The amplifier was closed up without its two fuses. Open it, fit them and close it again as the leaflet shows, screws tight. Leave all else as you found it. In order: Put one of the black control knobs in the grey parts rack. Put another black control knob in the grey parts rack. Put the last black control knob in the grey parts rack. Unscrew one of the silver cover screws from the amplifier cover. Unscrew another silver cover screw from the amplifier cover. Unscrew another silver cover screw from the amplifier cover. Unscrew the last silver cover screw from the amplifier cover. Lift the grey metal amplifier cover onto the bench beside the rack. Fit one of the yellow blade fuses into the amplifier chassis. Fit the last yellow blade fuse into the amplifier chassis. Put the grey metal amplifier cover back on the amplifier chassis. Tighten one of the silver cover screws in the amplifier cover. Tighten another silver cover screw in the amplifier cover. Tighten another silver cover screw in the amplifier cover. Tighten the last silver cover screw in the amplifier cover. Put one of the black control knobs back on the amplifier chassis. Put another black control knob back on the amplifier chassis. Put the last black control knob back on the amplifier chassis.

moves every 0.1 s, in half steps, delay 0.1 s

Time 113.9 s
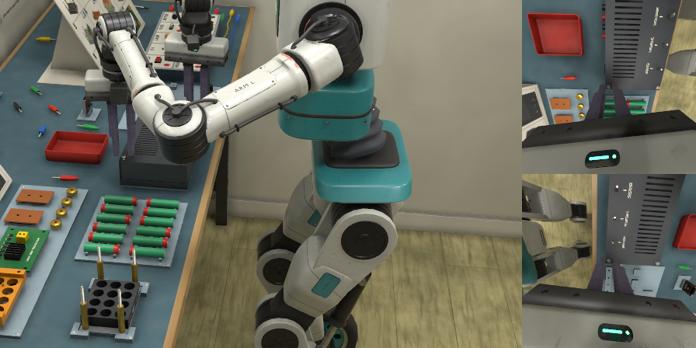C532 R474724678500600500402500518019e466649752 L440724632500600500600500509018e475675568

R464498526500610500500 L564504461500518500500e537492446
R464498526500612500500 L560512470500524500500
R465500524500612500500e509494519 L535510484501516498500
R470500519502612501500e507490514 L512504495499506498500
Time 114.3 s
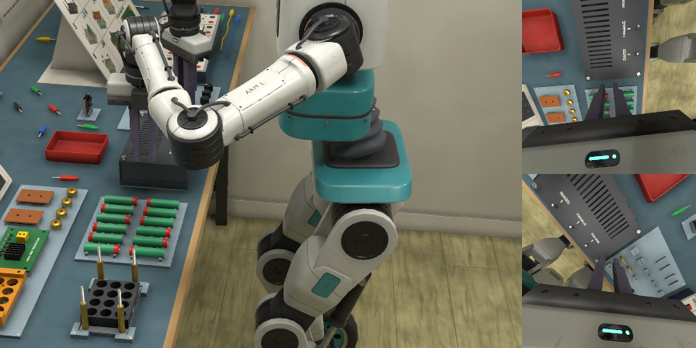C532 R466723683500600500442500582019e469648758 L453724624499600500600501496018e482672557

R476500514502614501500
R483502510500614500500
R488504505499612502500
R491504502502612501500e499496498
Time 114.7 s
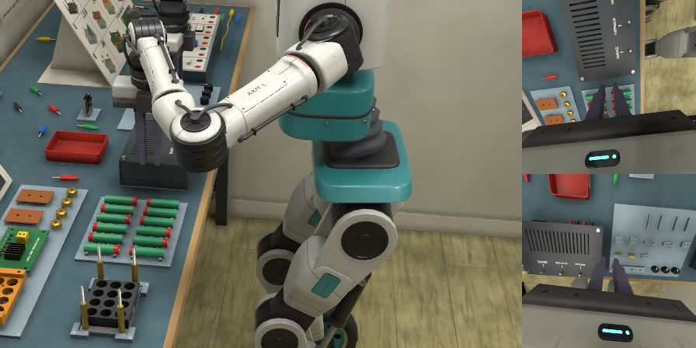C532 R461723686501600500526500597019e470648760 L454725624500600500600500493018e483672556

R496504501500612500500e499496496
R496504499500612500500
R499506498500614500500
R499504498500606500500e498498493
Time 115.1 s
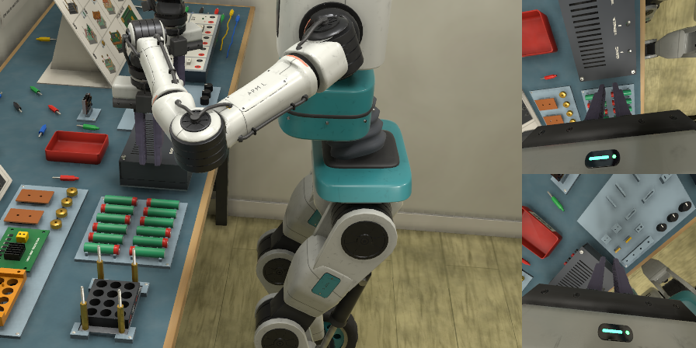C532 R459724686500600500590500543019e470648761 L454725624500600500600500493018e483672556

R499502498500564500500
R498500499500522500500
hold
R500500500
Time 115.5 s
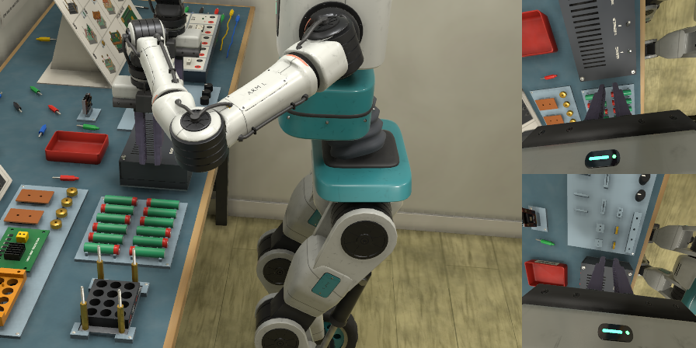C532 R459725686500600500600500493019e470647760 L454725624500600500600500493018e483672556

R500502500500498500540 L500504500500500500540
R501512496500500500540 L499520502500500500540
R500524494500500500540 L500538506500500500540
R499528496500500500540 L499542504500500500540
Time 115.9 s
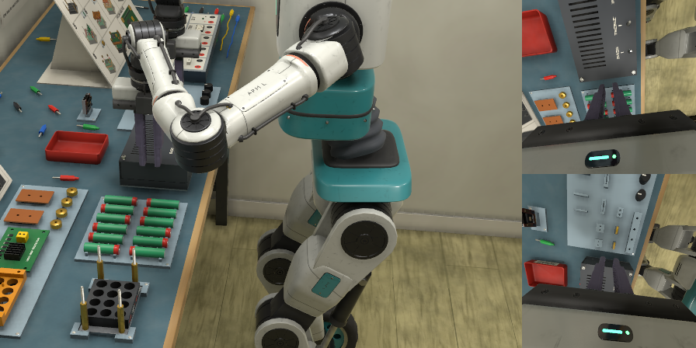C532 R459726686500600500600500493029e469648760 L454727624500600500600500493018e483673556

R501524498500500500530 L499538502502500501540
R501514498 L500524500502500501522
L500508500
hold
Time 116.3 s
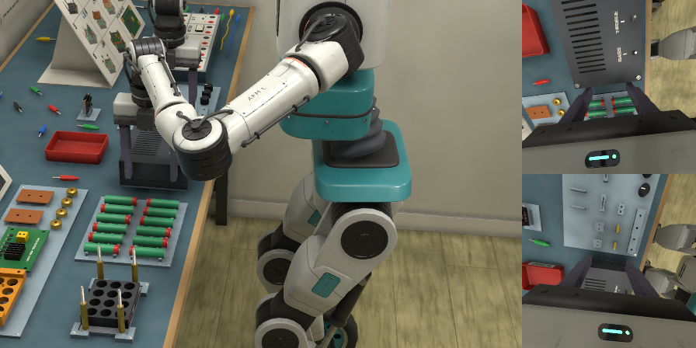C532 R459731685500600500600500493081e469651759 L454734625500600500600500493080e484676556

hold
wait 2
R499500496 L500500506
R499500489 L501500511
R499500487 L501500513
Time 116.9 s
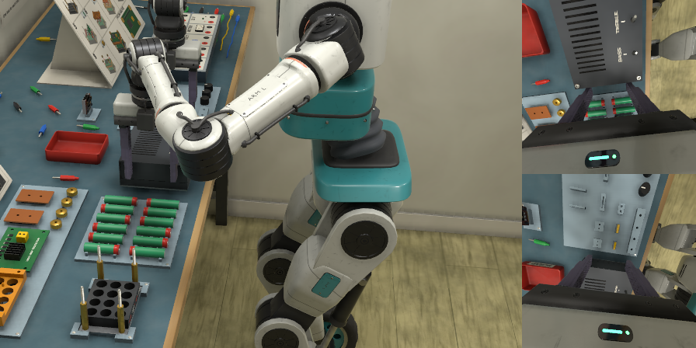C532 R459731685500600500600500493081e469651758 L454734625500600500600500493080e484677557

R499498487 L501500513
R499496487 L500496515
R500492485 L500492515
R500482485 L500482515
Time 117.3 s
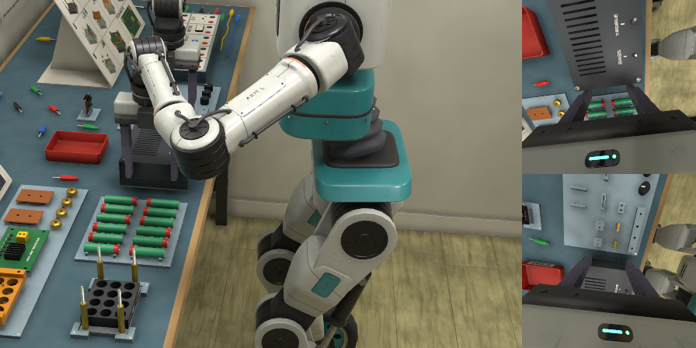C532 R459731684500600502600500493081e468651756 L454734626500600499600500493080e483677558

R502472486 L502474515
R502478486 L502480515
hold
hold
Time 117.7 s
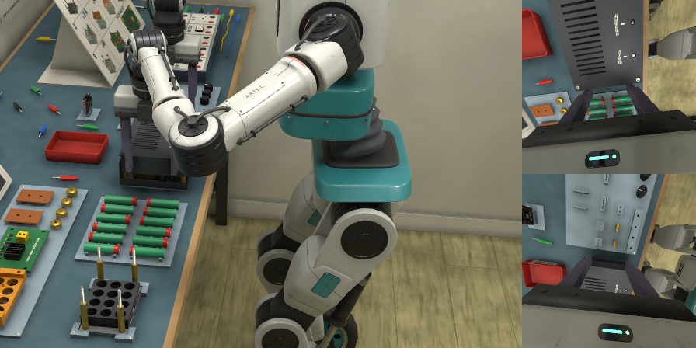C532 R459727684500600502600500493081e468649756 L455731626500600499600500493080e483675558

R500472485 L498472514
R500446485e503470503 L498446514
R499430489e507460506 L499432518e478462513
R496432501 L498434531e471444517
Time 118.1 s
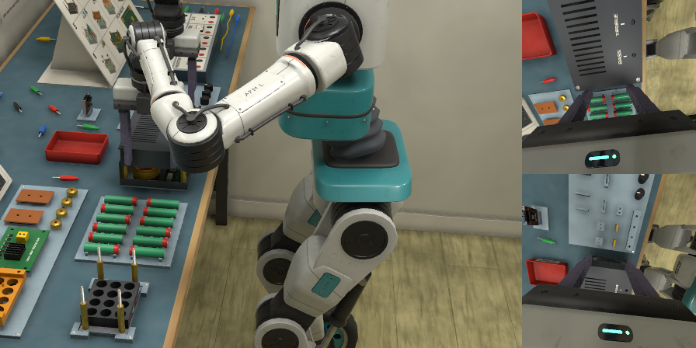C532 R459722684500600502600500493081e468646757 L454725626500600499600500493080e481673558

R488454536 L489456565e455442544
R482482570 L482482599e445468575
R477496587 L478496616e444488595
R477500589 L477500618e453500601
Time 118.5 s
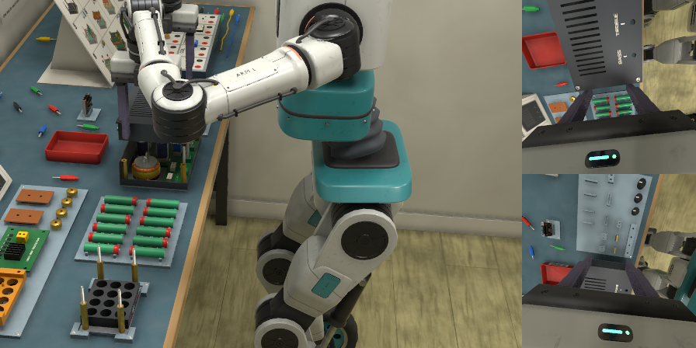C532 R457713692500600502600500493081e474642766 L453716633500600498600500493080e473663567

R479500589 L477500618e460500603
R478500591 L479500619e468498605
R478502591 L479500621e476498607
R478500591 L477500620e483490605
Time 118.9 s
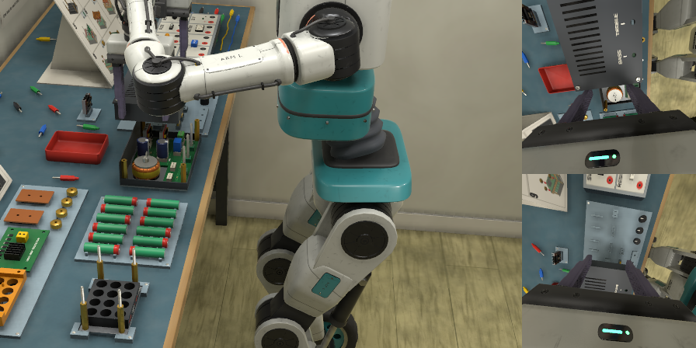C532 R451713717500600502600500493081e486644783 L447717659501600498600499493080e464663588

R479500589 L479502619
R479502589 L479502619
R478510585 L480508615505498503500
R481522574e536508522 L481520603
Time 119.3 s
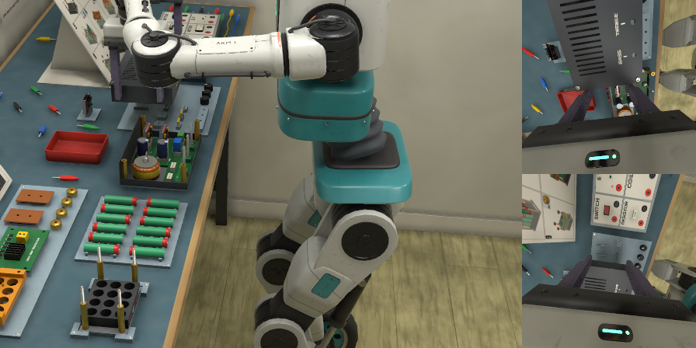C532 R446714740500600501600500493081e499647793 L442718682501600498600499493080e462661611

R488542544e520508511 L489540574
R495554513 L495554542
R499536496 L500536523
L502510517
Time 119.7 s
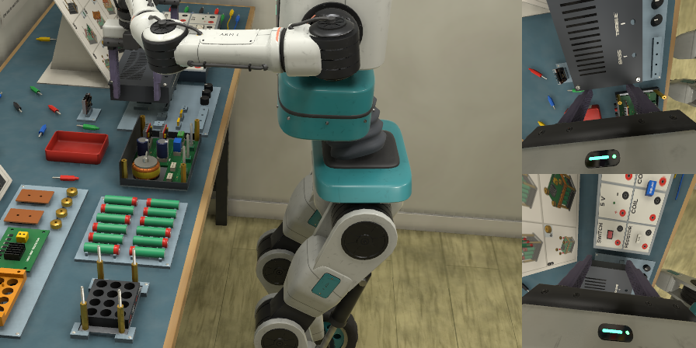C532 R443723753500600501600500493081e504650796 L439727695501600498600499493080e464664626

R502498486 L502498515
hold
hold
hold
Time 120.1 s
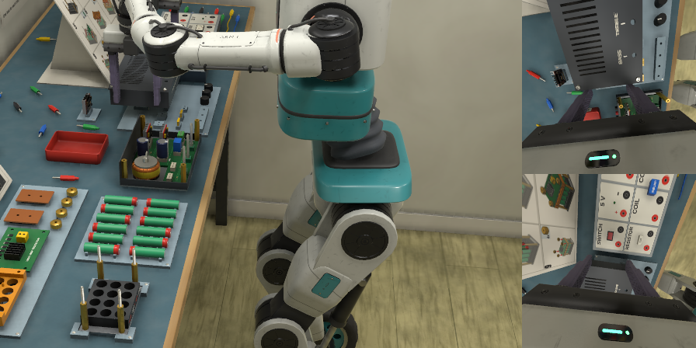C532 R443724753500600502600500493081e504650796 L438728695500600498600500493080e464665626

hold
R502514486 L503512513
R502530484 L503528513
R502530486 L503528513
R502520486 L502520515
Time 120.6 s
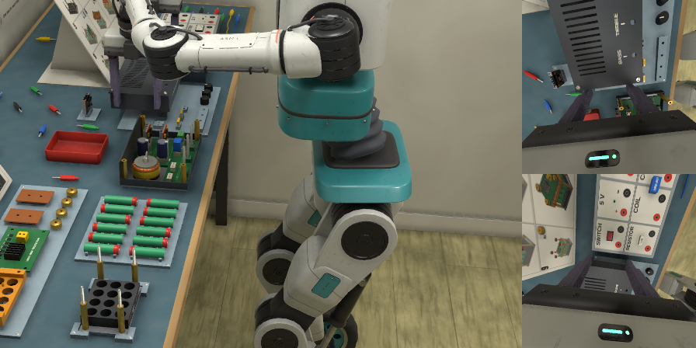C532 R443728753500600502600500493081e504651796 L439732695500600498600500493080e465666626

R502516486 L503514513
R500516485 L503514513
R500514485 L502512515
R502512486 L502510515
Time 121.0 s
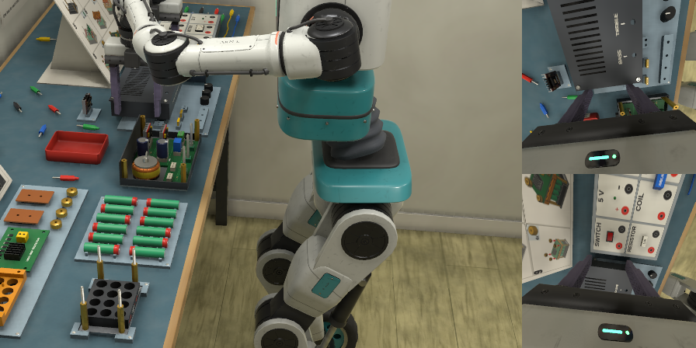C532 R443732753500600502600500493081e503653796 L439736695500600498600500493080e465669626

R502510486 L502510515
R500508485 L501508513
R500504485 L501504513
hold
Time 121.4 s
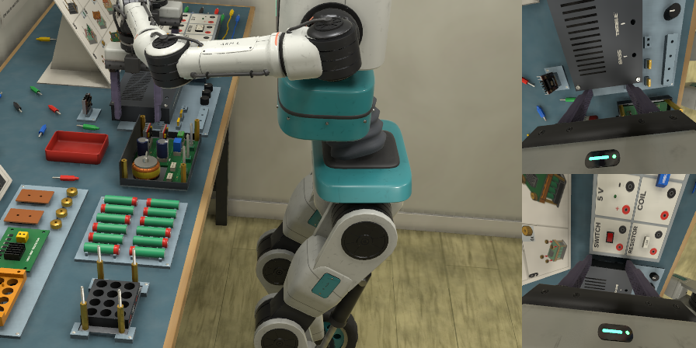C532 R443735754500600502600500493081e503654796 L439739695500600498600500493080e465670626

hold
R501498496496498499460 L501498502
R503490505496498499460 L500490492
R502456507496500499460 L499458489e491478487
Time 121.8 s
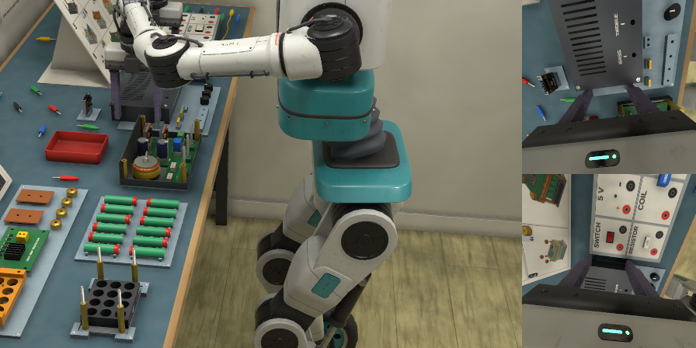C532 R443735754499600502600501493081e503654796 L439739695500600499600500493080e465670625

R502428501498504499460 L500426494500500500500e489456493
R508432479500516500476 L501406496
R514452456500532500500 L500406485
R518476430500550500500 L500426452
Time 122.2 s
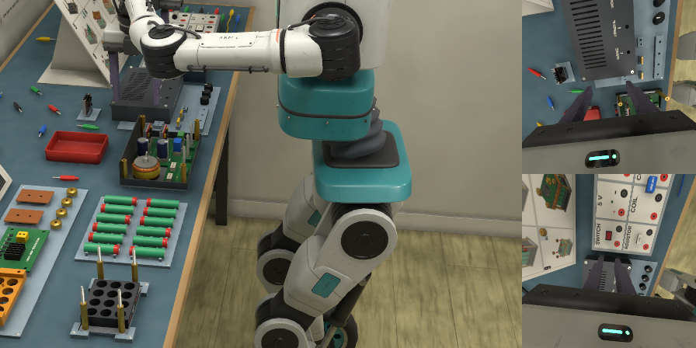C532 R444725754499600500600501490027e505650797 L439727694499600500600501493080e463663623

R525498412501564498500e462492480 L501452418
R529508404499570498500e454492471 L498474396
R527510406498570499500e451494466 L498488388
R526508408498570499500 L501496386
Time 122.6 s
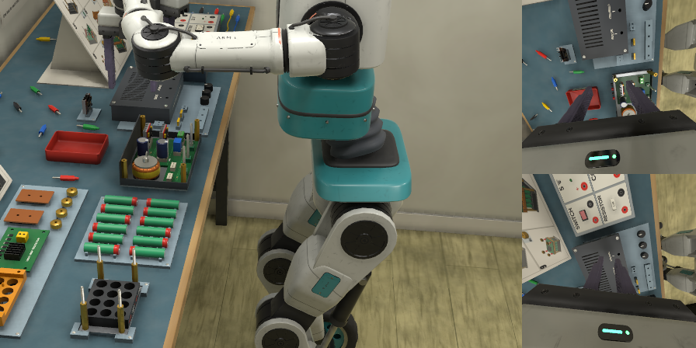C532 R450721734500600500584500446027e497648792 L439712678499600500600501493080e461659607

R529506406498570499500 L501496385
R529508406500570500500 L501496385e523490396
R527508406500570500500 L501494385e532474395
R527510406498570499500 L501494385e538476401
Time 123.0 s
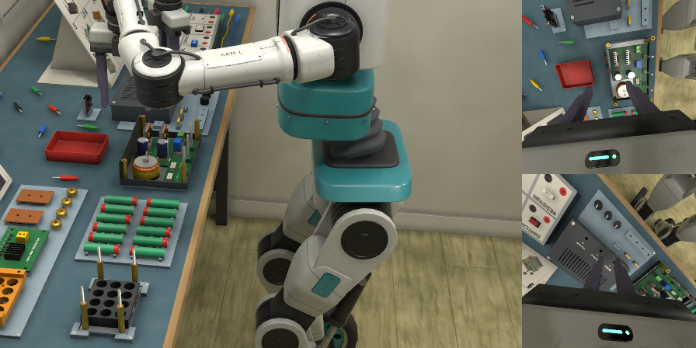C532 R455722716500600500550501414027e485648782 L439711656499600501600501493080e465659583

R527514412498566499500 L501494386
R519530437498548499500 L499494386
R510542463498528499500 L500492388
R504530485498514499500e492510490 L500492388
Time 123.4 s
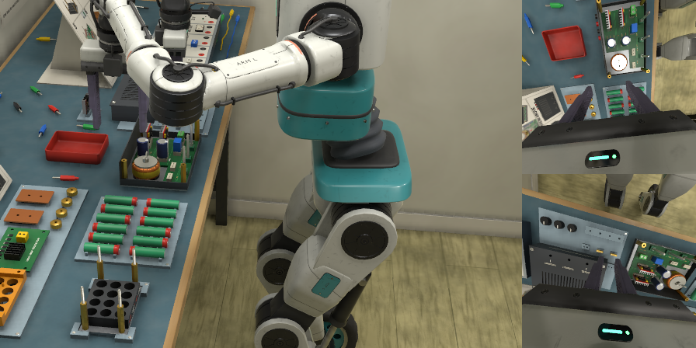C532 R461725697500600501503501400027e474650769 L439709630499600501600501493080e475656562

R501510496 L500492388
L501494386
L501494395
L500496436
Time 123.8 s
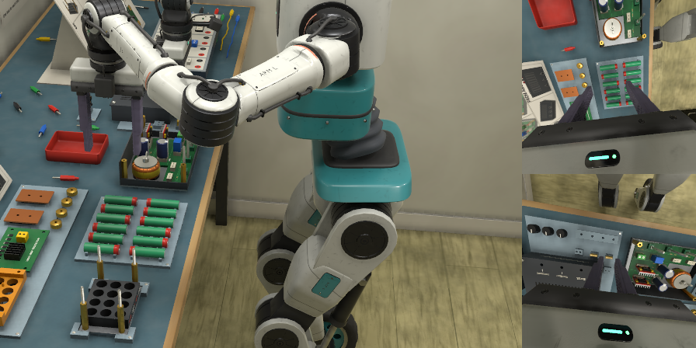C532 R462731693500600500493500400027e473651767 L439707602499600501600501493080e489656547

L499498479
hold
hold
R500522500
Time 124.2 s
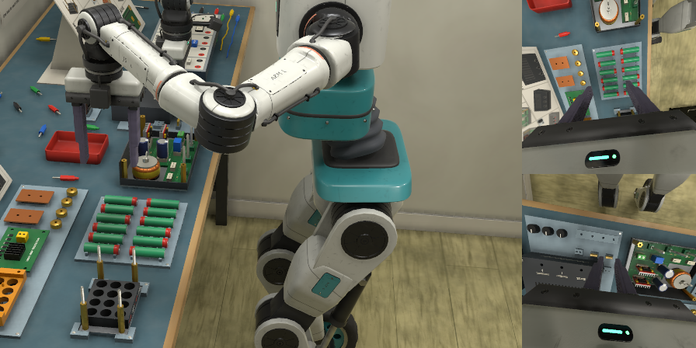C532 R462731693500600500493500400027e473651767 L439707593500600500600500493080e494656543

R502542501
R502542501
R500532500
R498518499
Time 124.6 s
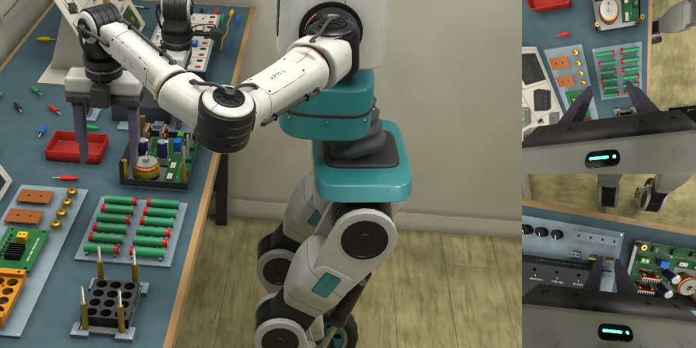C532 R462737694500600500494500400027e473655766 L439707593500600500600500493080e493656543

hold
hold
hold
R499500502500500500473
hold
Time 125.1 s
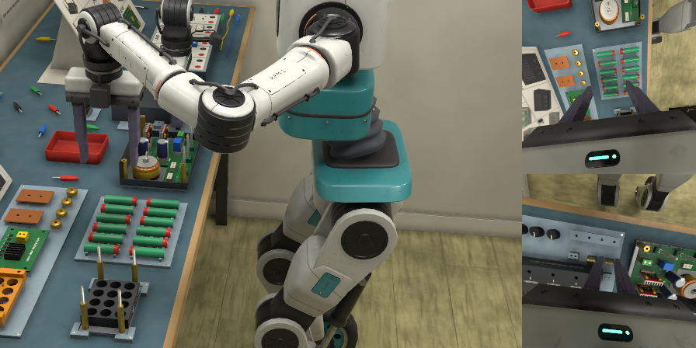C532 R462740693500600500494500400027e473656766 L439707593500600500600500493080e493656543

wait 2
R500502500
hold
R500494500
R500478500
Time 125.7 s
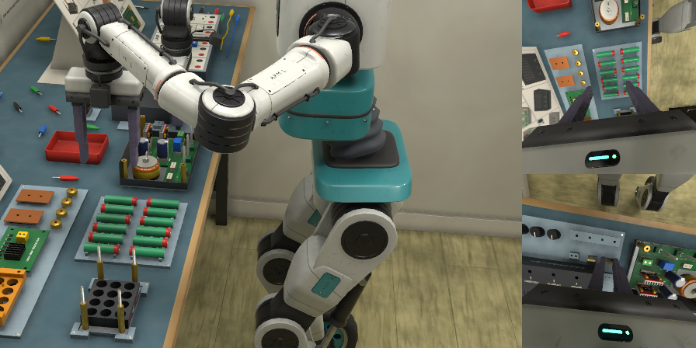C532 R462740694500600500494500400018e473656766 L439707593500600500600500493080e493656543

R500454500
R500430500
R500420492e499452496
R500422475 Le500496500
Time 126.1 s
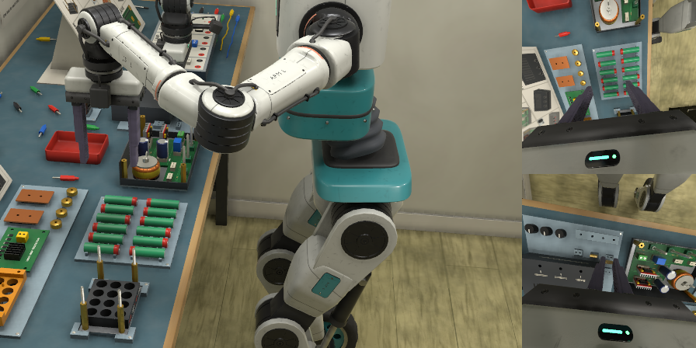C532 R462730694500600500493500400018e473652767 L439707593500600500600500493080e493656543

R500440446
R500472415
R501494395
R500500388
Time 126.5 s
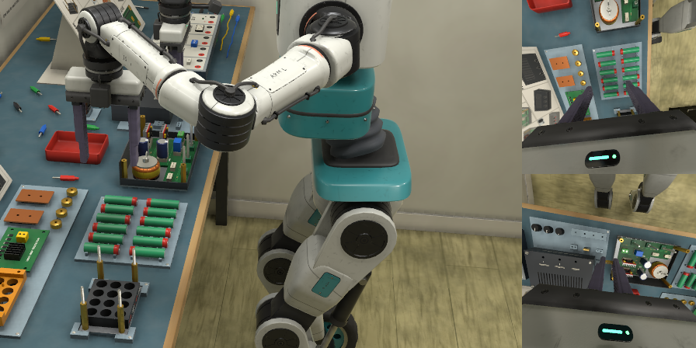C532 R462717682500600500493500400018e468644756 L439707594500600500600500493080e493655543

R500500388
R500502388
R498502388
R498502388e503498395
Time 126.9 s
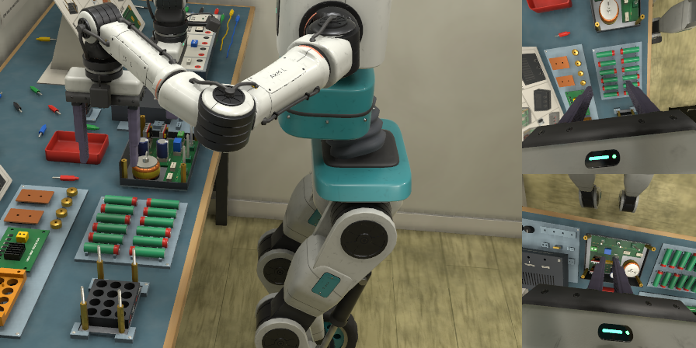C532 R462717661501600501494501400018e463645732 L439707594500600500600500493080e493655543

R501512403
R499530432
R498546462
R496554484
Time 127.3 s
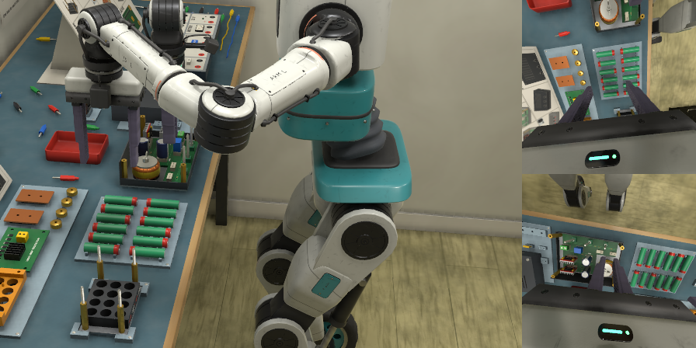C532 R463720637501600501494501400018e464647711 L439707593500600500600500493080e493656543

R497544497
R499520502
hold
hold
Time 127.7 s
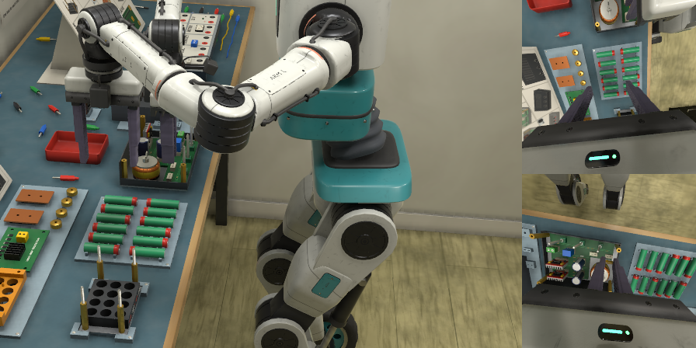C532 R463729635500600500494500400018e464652709 L439707593500600500600500493080e493656543

hold
R500512500
R498524499
R500528500
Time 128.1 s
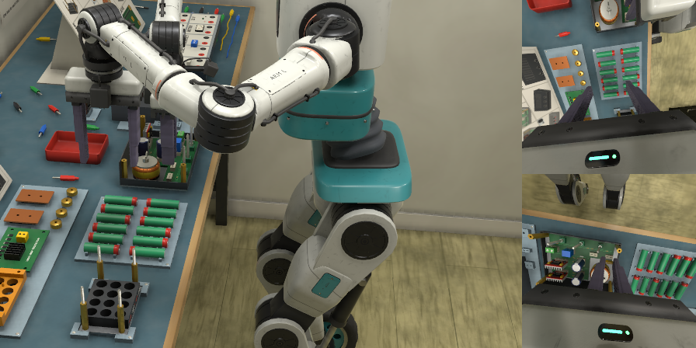C532 R463731635500600500494500400018e464652709 L439707593500600500600500493080e493656543

R500526500
R501522498
R500518500
R500518500
